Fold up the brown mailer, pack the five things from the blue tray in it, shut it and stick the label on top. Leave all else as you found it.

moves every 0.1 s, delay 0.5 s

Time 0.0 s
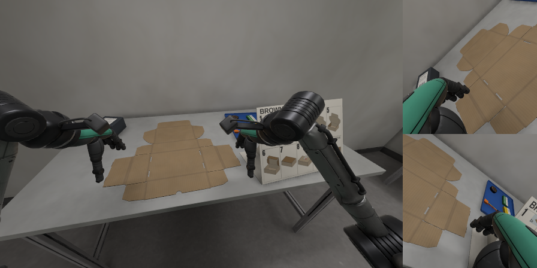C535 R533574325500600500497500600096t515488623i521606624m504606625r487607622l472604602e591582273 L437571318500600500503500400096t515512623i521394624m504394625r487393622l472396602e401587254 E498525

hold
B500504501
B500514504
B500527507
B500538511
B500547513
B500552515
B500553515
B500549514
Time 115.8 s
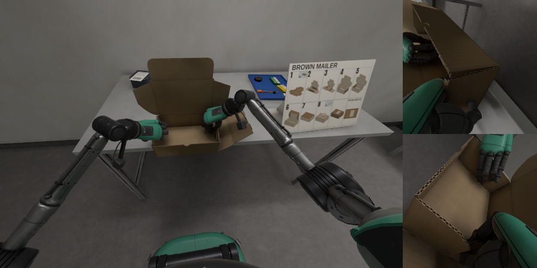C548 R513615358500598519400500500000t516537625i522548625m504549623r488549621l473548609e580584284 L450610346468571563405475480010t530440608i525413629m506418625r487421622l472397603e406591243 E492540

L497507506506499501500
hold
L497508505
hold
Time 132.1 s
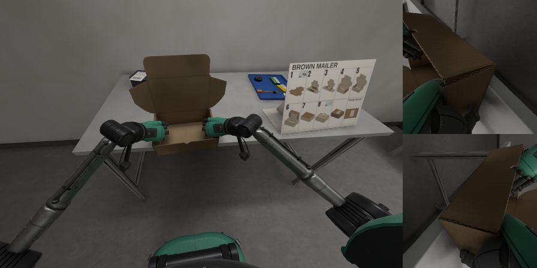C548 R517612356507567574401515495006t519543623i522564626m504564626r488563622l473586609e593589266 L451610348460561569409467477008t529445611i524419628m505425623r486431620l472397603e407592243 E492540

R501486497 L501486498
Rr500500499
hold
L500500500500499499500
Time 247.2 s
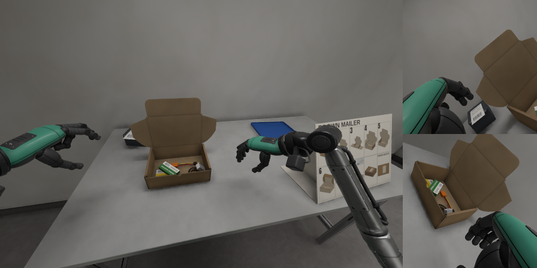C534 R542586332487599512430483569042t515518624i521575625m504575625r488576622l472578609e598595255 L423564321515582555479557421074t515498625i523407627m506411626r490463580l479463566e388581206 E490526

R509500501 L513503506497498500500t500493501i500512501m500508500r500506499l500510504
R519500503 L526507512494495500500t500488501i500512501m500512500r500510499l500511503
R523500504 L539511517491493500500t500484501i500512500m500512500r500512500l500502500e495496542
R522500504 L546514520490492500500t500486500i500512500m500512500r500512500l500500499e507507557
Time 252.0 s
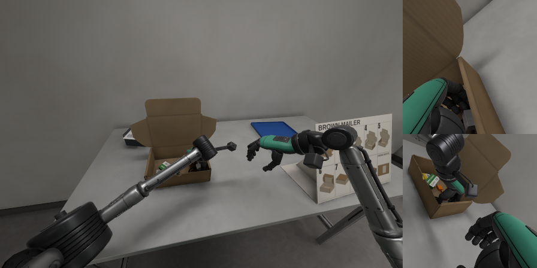C534 R552586334487599512430483569042t515518624i521575625m504575625r488576622l472578609e601594253 L502615355500600500524500403043t515482624i521424625m504425625r488424622l472423609e442579276 E490526

Lt500496500i500503500m500505500r500505500l500505500
Lt500501500i500500499m500505500r500505500l500505500
Lt500498500i500502500m500501500r500506500
Lt500493498i500505499
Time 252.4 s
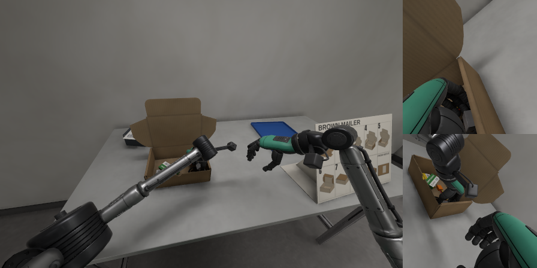C534 R552586334487599512430483569042t515518624i521575625m504575625r488576622l472578609e601594253 L502615355500600500524500403033t515478624i521430625m504431625r488430622l472430609e442579276 E490526

Lt501487497i500507499m500501499
Lt501485497i500508498m500503499
Lt501487497m500504498
Li499509497m500505498l500501500
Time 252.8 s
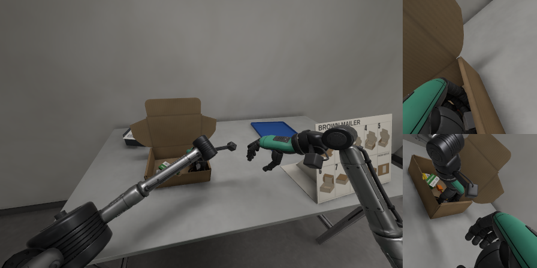C534 R552586334487599512430483569042t515518624i521575625m504575625r488576622l472578609e601594253 L502615355500600500524500403027t515476625i521433626m504436626r488436622l472437609e442579276 E490526

L498496499500500498500e494498501
L494489498501500495500i499509498
L491486497502500492500
L490488496502500489500
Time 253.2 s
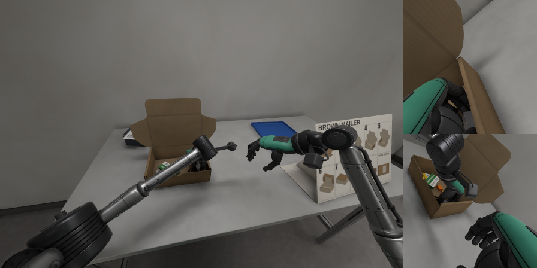C534 R552586334487599512430483569042t515518624i521575625m504575625r488576622l472578609e601594253 L502615355500600500524500403025t515474624i521433626m504435626r488441622l472438609e442579276 E490526

L489493495502500487500
L487498495502500485500
L486501495502500484500
L487502495502500485500
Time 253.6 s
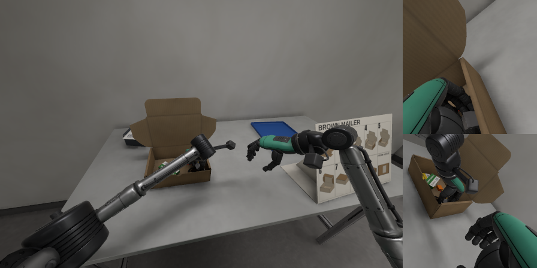C534 R552586334487599512430483569042t515518624i521575625m504575625r488576622l472578609e600594252 L501613355503600501524500403023t515474624i521435625m503436625r488441622l472439609e440579276 E490526

L491504496502500488500
L496507498501500493500
L499506499
L499503500
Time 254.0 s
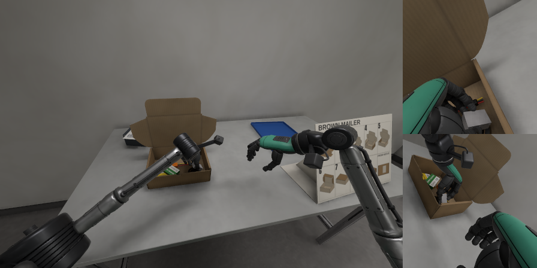C534 R552586334487598512430483569042t515518624i521575625m504575625r488576622l472578609e601594253 L498609353519598504524499403023t515473624i521435626m503436625r488441622l472439609e431583271 E490526

hold
hold
Rt500502500i500498500m500497500r500497500l500497500 Lt500491498i500506498m501504498
Rt500504500i500496500m500495500r500494500l500495500 Lt500497500i500502500m500501500
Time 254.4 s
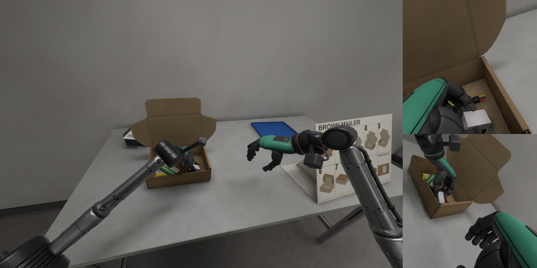C534 R552586334487599512430483569042t515518624i521575625m504575625r488576622l472578609e601594253 L494611351538592506524497403023t515473624i521435626m503436625r488441622l472439609e424588264 E490526

Rt500504500i500496500m500495500l500495500 Lt500501500i500499500m500499500r500499500l500499500
Rt500504500i500496500m500495500r500494500l500495500 Lt500501500i500498500m500498500r500498500l500498500
Rt500504500i500496500m500495500r500494500l500495500 Lt500501500i500498500m500498500r500497500l500497500
Rt500504500i500496500m500495500r500494500l500495500 Lt500502500i500497500m500497500r500497500l500497500
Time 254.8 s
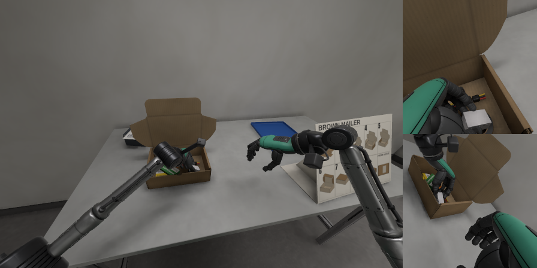C534 R552586334487599512430483569042t515518624i521575625m504575625r488576622l472578609e601594253 L494612351538592506524497403023t515473624i521435626m503436625r488441622l472439609e424589264 E490526

Rt500504500i500496500m500495500r500494500l500495500 Lt500505500i500494500m500493500r500493500l500493500
Rt500504500i500496500m500495500r500494500l500495500 Lt500510500i500489500m500489500r500485500l500484500
Rt500504500i500496500m500495500r500494500l500495500 Lt500511500i500488500m500488500l501486500
Rt500504500i500496500m500495500r500494499l500495500 Lr500489500l501489500
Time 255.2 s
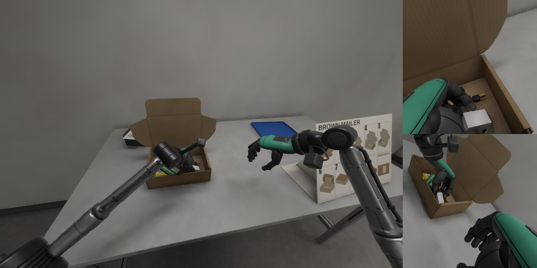C534 R552586334487599512430483569033t515522624i521571625m504570625r488570622l472572609e601594253 L494612351538592506524497403027t515475624i521434626m504434625r488440622l472438609e424589264 E490526

Rt500504500i500495500m500495500r500494499l500495500 Lr500493500l501494500
Rt500504500i500495500m500495500r500494500l500495500 Lt500501500r500495500l500495500
Rt500505500i500495500m500494500l500495500
Rt500505500i500495500m500494500r500496500l501495500
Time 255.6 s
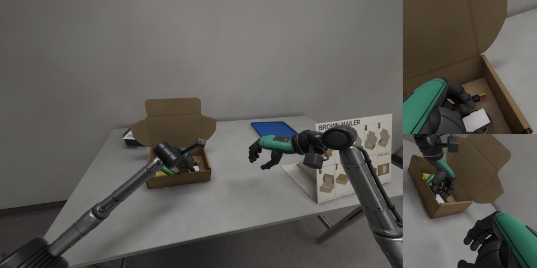C534 R552586334487599512430483569023t515527624i521566625m504563625r488562622l472565609e601594253 L494612351538592506524497403038t515480624i521427626m504427626r488431622l472430609e424589264 E490526

Rt500505500i500495500m500495500l501495500
Rt500505500i500495500
Rt500505500i500495500
Rt500505500
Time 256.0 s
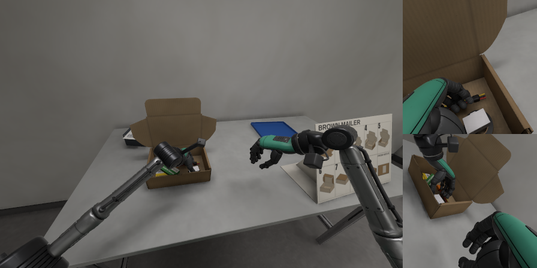C534 R552586334487599512430483569012t515532624i521560625m504557626r488555622l472559609e601594253 L494612351538592506524497403054t515488624i521419626m504419626r488419622l473417609e424589264 E490526

Rt500503499i500498499m500499499 L500498500
Rt501512495i499492497m500497498 L501489500
Rt502522491i499487495m501494497 L502478501
Rt503528486i498483492m501493496 L501470500e499489510
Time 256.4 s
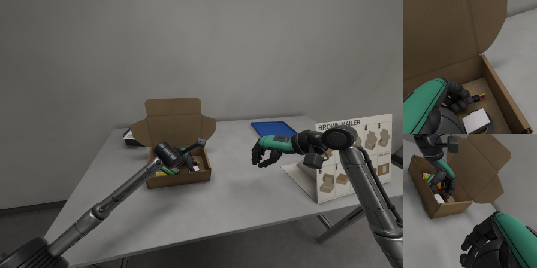C534 R552586334487599512430483569000t515538624i521554626m504551626r488551622l473553609e601594253 L494612351538592506524497403054t515488624i521419626m504419626r488418622l473416609e424589264 E490526

Rt504526487i498483492 L500465499501500500500e498487510
L496458499502500501500e497486511
Ri496485493 L493453499504501502500e495484511
L486458498509503505500
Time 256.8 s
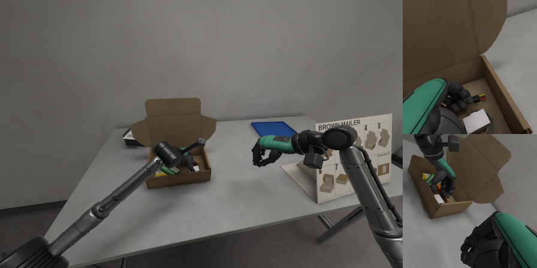C534 R552586334487599512430483569000t515541624i521552626m504550625r488551621l473553609e601594253 L494611351538592506524497403054t515488624i521419626m504419626r488418622l473416609e424588264 E490526

Rt504523488 L481466499514505507500
Ri498483492 L477473499516505508500
R498500500500499500500 L477476500516505508500
R491501503502494500500 L478478500516505509500
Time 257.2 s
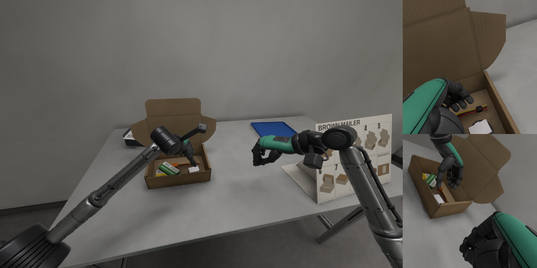C534 R552586334487599512430483569000t515546622i523550625m504549624r488551621l473553609e601594253 L494596351538592508524499403054t515488624i521419626m504419626r488418622l473416609e423583268 E490526

R482503507504489500500 L479478500516505509500
R476504510505485500500 L479478499516505508500
R473504510505483500500 L478479499516505508500
R472503511506482501500 L477479500516505508500
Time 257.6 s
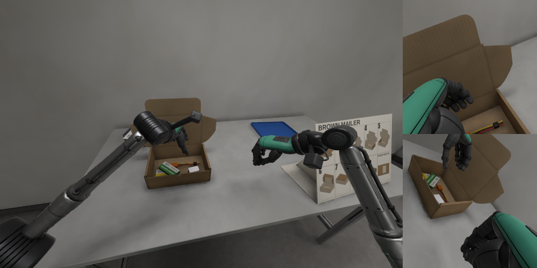C534 R552586334487598512430483569000t514546622i521552626m504549624r488551621l473553609e601594253 L486580352530593523518518403054t515488624i521419626m504419626r488418622l473416609e416579268 E490526

R472503511506482501500 L476478501516504508500
R472504511506483501500 L476475503515503508500e478489485
R471505510506483501500 L478473507512502508500
R471505510506482500500 L485470517503496506500
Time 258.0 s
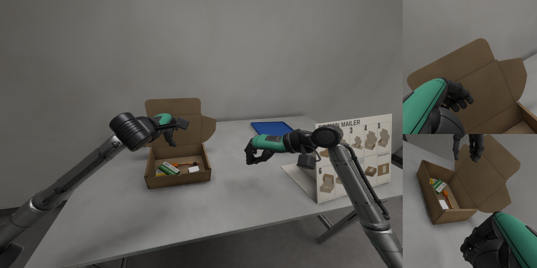C534 R547587336486598514422481560000t514546622i522551626m504549624r488551621l473553609e599594256 L478572352522589540508539408054t515488624i521419626m504419626r488418622l473416609e407577263 E490526

R471504511506482500500 L494469525493491503500
R472504512506482501500 L501471528487488501500
R472505511506482501500 L503474528485488501500
R472506510506483501500 L503475527485488501500
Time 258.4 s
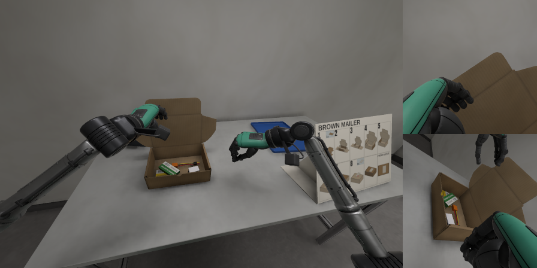C534 R535589341482597517410476536000t514546622i522551626m504549624r488551621l473553609e595593265 L468562353515580559497560420054t515488624i521419626m504419626r488418622l473416609e397574256 E490526

R474508509505485500500 L503477525486488500500
R484513506503491500500 L502492523486490500500
R494518502 L500508522487493499500
R500519500501499501500 L499520518489496499500
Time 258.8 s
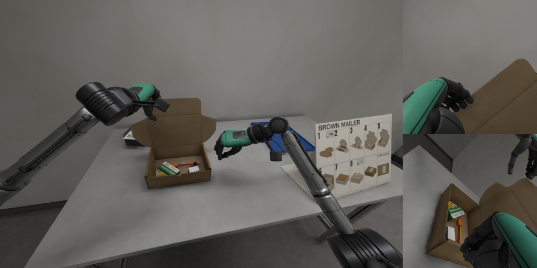C534 R521591346476595520404474505000t514546622i522551626m504549624r488551621l473553609e588592274 L462548362503582557500557418054t515488624i521419626m504419626r488418622l473416609e403565267 E490526

R500517500 L498523512492499499500
R500510500 L498516506496500499500
Rt504521490i498484493m500491497r500496500l500497500 L499506502
Rt503515493i498487494m500492497l500496500
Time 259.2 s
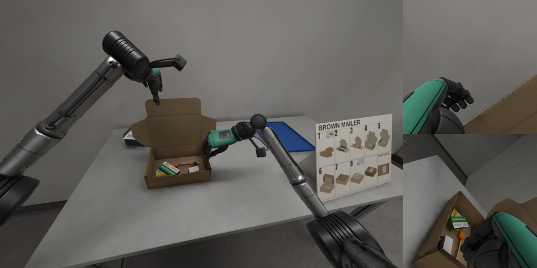C534 R511595350471594520405474483000t514546622i522551626m504549624r488551621l473553609e581590281 L462541373495592538514538409054t515488624i521419626m504419626r488418622l473416609e417552281 E490526

Rt503510496i500489496m501494498
Rt504510496i502489496m502498498r500503500l500503500
Rt504512495i499488495m501497498l500504500
Rt503513494i498488495m501493497r500499500l500501500 L500501501
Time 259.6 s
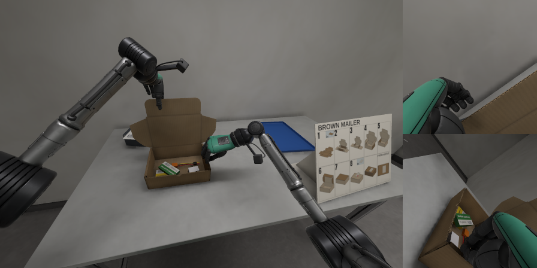C534 R510601350470593521405473482000t514547622i522552626m504549624r488551621l473553609e580592279 L461549378495597526517526405054t515488624i521419626m504419626r488418622l473416609e422551283 E490526

Rt502508497i498490496m500496498r500499500l500498500
Rt503509496r500501500l500501500 L500501501499500500500
Rt503510496i499489496
Rt503511495i499488495
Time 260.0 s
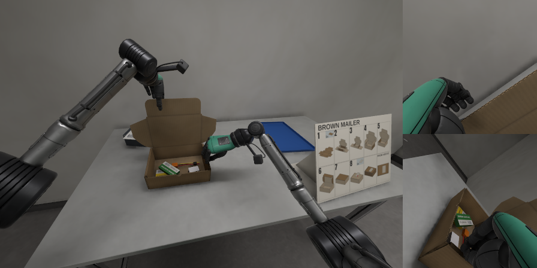C534 R510601350470593522405473482000t514547622i522552626m504549625r488547621l473550609e581592279 L462549378496597526517526405054t515488624i521419626m504419626r488418622l473416609e422551283 E490526

Rt503512495
Rt503511496m501494498r500496500l500496500 Lt500494500i500505500m500505500r500505500l500505500
Rt503505498i499492497m501495498
Rt502502500i500494498m501499499r500501500l500501500 Li500505500m500505500r500505500
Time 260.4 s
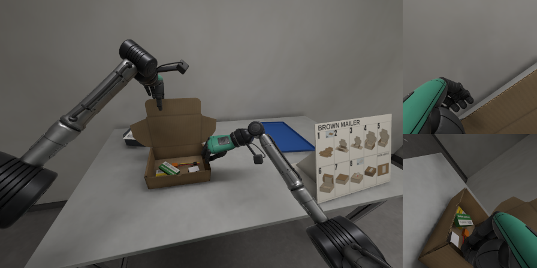C534 R510601350470593522405473482000t514547622i521553626m504549625r488549622l473551609e581592279 L462550378496597525517526405054t515488624i521419626m504419626r488418622l473416609e422551283 E490526

Rt502503499i500493497 Lt500496500i500506500m500505500r500505500l500505500
Rt502504498i499492497m500498498l500503500 Lt500496500i500506500m500506500r500505500
Rt502505498i499491497 Lt500496500i500506500m500506500r500505500l500505500
Rt502506498 Lt500496500i500506500m500506500r500505500l500505500
Rt503507497i499490496m501497498 Lt500496500i500506500m500506500r500505500l500505500
